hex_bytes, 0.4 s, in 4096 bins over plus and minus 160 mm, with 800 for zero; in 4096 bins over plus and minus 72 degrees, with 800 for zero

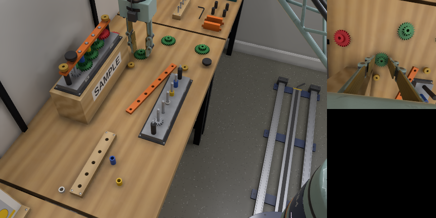R -92 842 995, 0 100 0, 94 0 -35, 52. Camera 878, 0 78 62, 100 0 0

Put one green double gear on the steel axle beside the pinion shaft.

800800800800800800FFF
